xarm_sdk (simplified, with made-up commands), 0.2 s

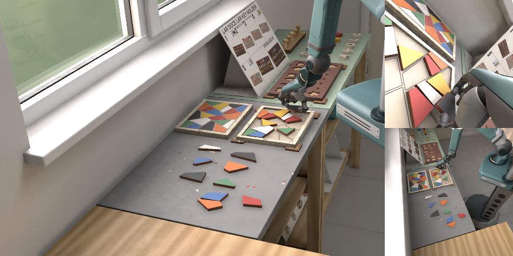R 547 85 29, 6 -16 -98, 92 38 -1, 24, tips 16 20 106, 16 74 107, 6 44 67. Base. Camera -1030 974 866, 85 -28 -44, -34 -94 -8
arm.set_servo_cartesian([547.2, 85.0, 29.2, -179.6, 10.0, 112.5])
arm.set_gripper_position(215)
arm.move_thumb(16.5, 19.8, 106.2)
arm.move_index(16.4, 74.3, 107.3)
arm.move_middle(6.5, 43.8, 67.5)
base.move(0.0, 0.0, 0.0)

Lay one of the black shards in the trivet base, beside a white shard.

arm.set_servo_cartesian([548.0, 77.3, 26.1, -179.7, 10.5, 112.1])
arm.set_gripper_position(183)
arm.move_thumb(16.5, 22.1, 105.7)
arm.move_index(16.5, 71.9, 106.7)
arm.move_middle(6.4, 43.8, 67.4)
base.move(0.1, 0.0, 0.0)
